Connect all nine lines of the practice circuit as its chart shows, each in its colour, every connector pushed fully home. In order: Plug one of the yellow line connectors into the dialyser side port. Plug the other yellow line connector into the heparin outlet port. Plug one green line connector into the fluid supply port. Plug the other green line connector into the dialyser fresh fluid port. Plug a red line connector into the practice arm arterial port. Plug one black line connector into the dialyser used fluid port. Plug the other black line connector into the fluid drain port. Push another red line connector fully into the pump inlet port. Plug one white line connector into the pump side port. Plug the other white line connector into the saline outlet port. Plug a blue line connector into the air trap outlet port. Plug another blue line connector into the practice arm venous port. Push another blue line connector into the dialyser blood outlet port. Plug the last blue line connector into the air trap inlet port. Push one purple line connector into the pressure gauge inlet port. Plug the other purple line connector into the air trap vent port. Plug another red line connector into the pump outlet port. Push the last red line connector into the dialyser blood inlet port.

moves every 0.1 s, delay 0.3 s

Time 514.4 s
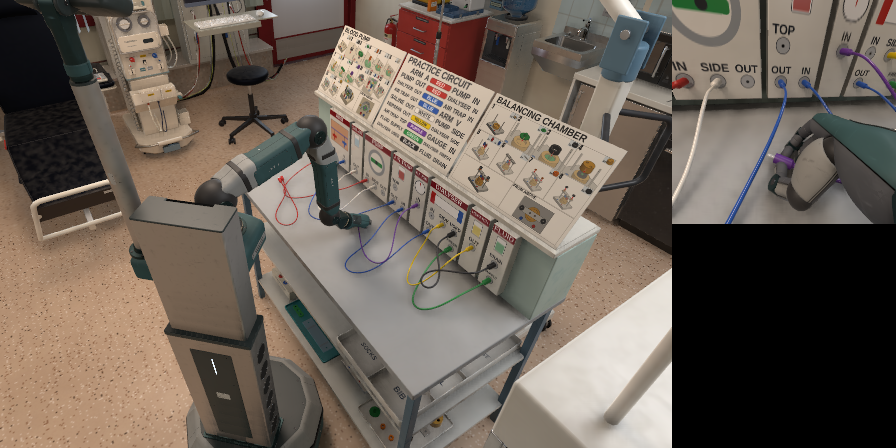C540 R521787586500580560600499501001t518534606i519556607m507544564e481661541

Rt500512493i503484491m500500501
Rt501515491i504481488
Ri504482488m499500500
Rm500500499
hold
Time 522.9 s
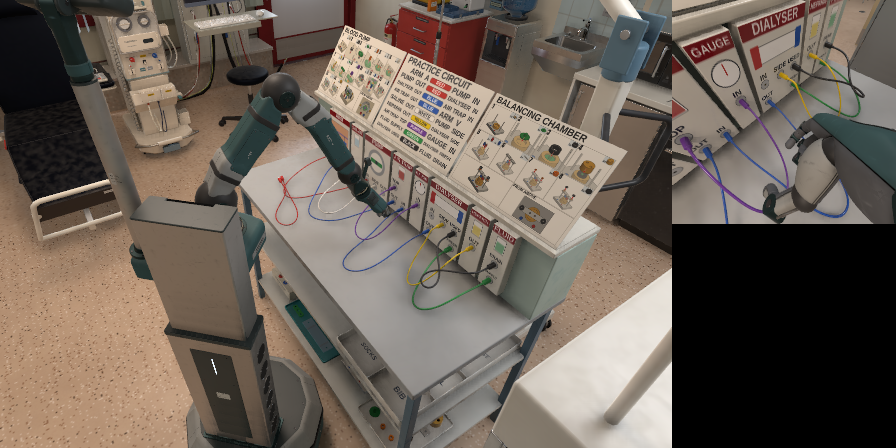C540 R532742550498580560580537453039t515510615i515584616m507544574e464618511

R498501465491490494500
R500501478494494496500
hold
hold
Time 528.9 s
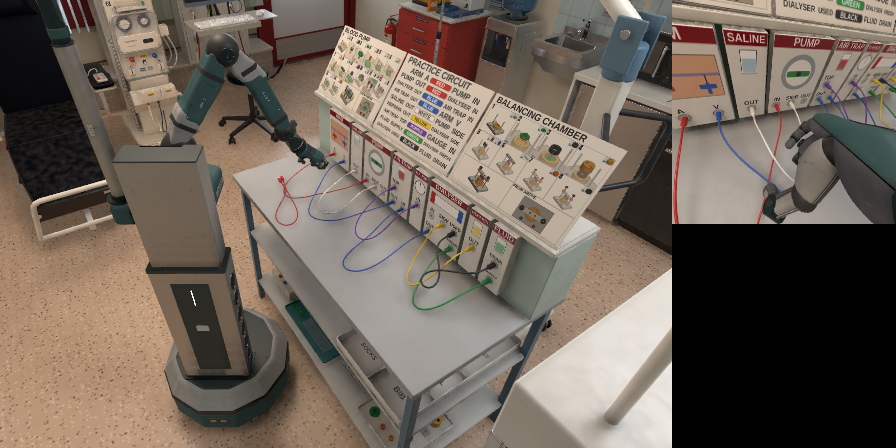C540 R480743618492588547594522475039t515510615i515584616m507544574e416615580

B500500461
R499500500 B500500472
B500500483
R500500501
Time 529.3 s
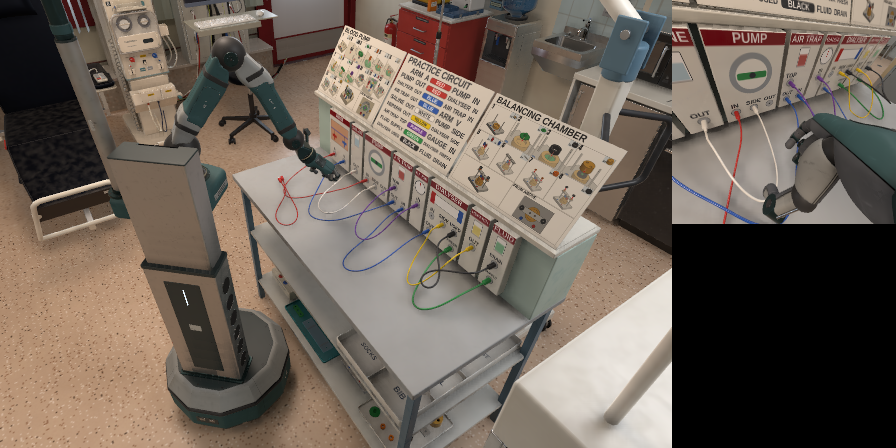C540 R489743604498588548591522463039t515510615i515584616m507544574e421615573

R500500501
hold
hold
hold
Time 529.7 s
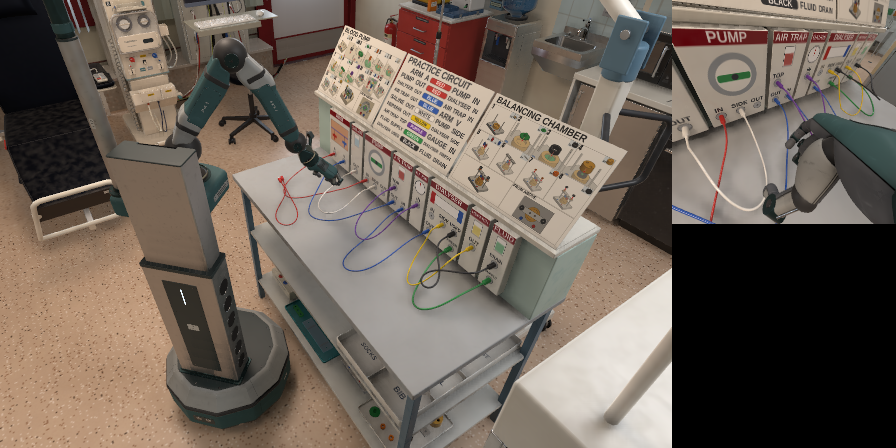C540 R490743600500588548589522461039t515510615i515584616m507544574e422615572

R491502514499494499500
R482504528497487498500
R478506534496484497500
R477508536496483497500
R475508537496483497500
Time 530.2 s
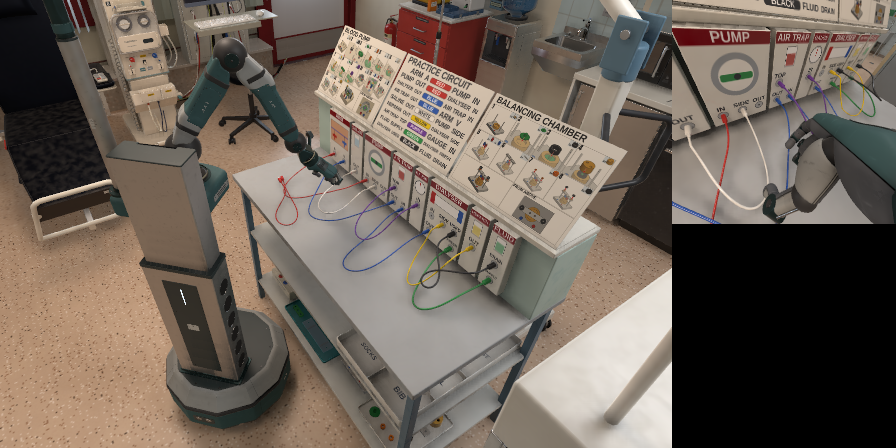C540 R487744606497589546593519469039t515510615i515584616m507544574e421615574

R475507538497483497500
R475507538497483497500
R476508538497483497500
R477507538497483497500
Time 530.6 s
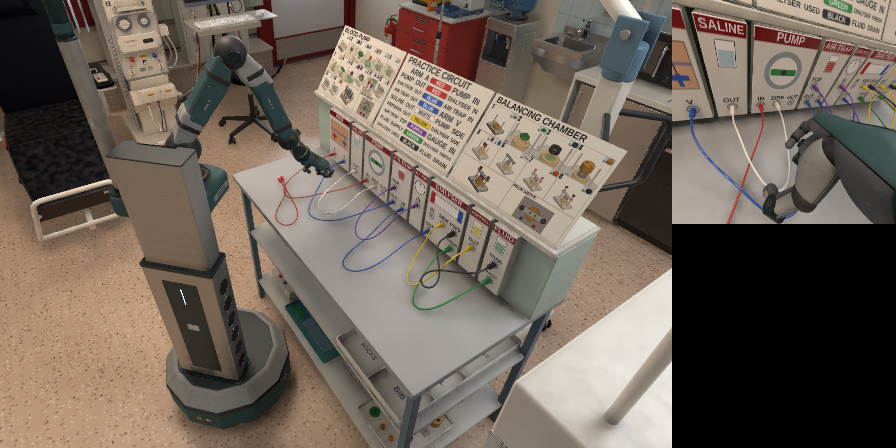C540 R476747620490592539599514492039t515510615i515584616m507544574e419617582

R476505537497483496500
R475505538497483496500
R475506540497483496500
R475506541498483496500
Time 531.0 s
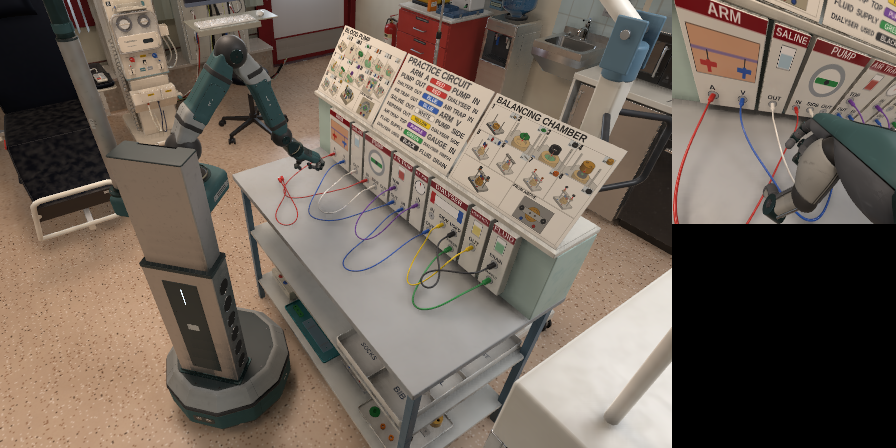C540 R468750633487594532599509514039t515510615i515584616m507544574e418619590

R474506540498483496500
R474510539498483495500
R474517538498483495500
R478527534498486496500
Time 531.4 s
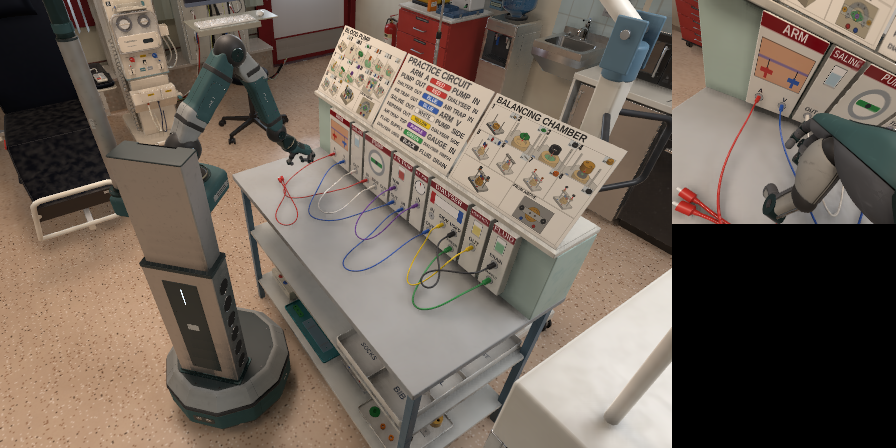C540 R456753651485596523591504541039t515510615i515584616m507544574e414621598

R483537528499489497500
R490541516499494498500
R496539505500497499500
R499531500
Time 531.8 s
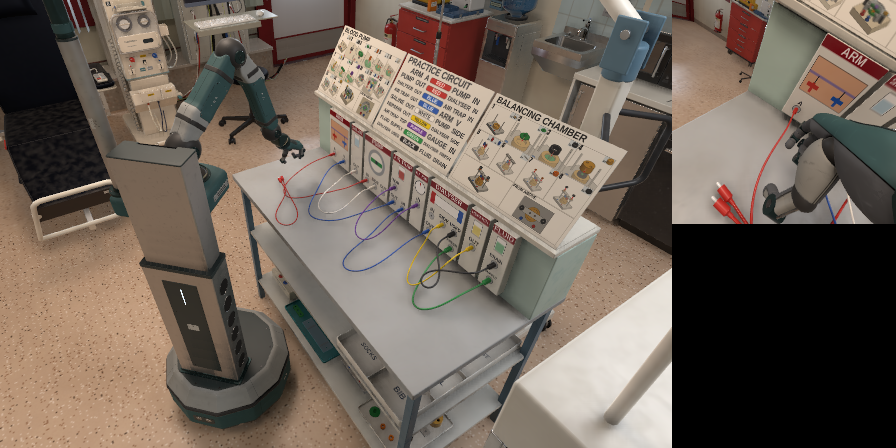C540 R447764664487598517580500559039t515510615i515584616m507544574e415631611

R499522499
R499511499
hold
R501500499
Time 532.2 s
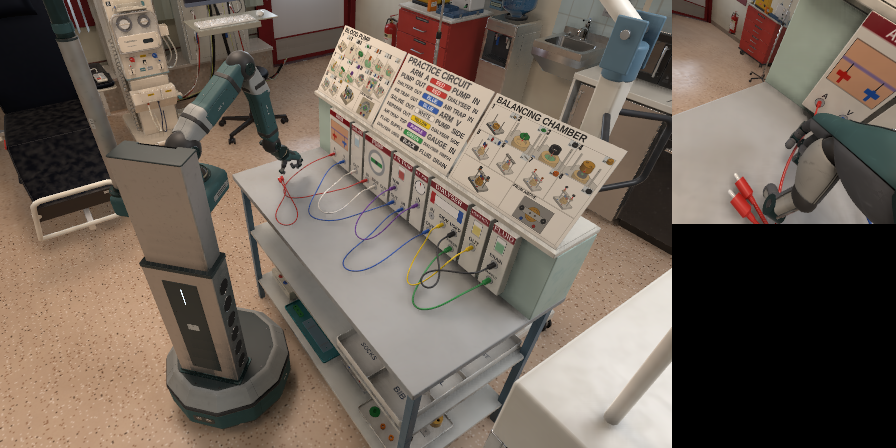C540 R446777665488598516579500562039t515510615i515584616m507544574e419642618

hold
hold
hold
R496502503500499500500
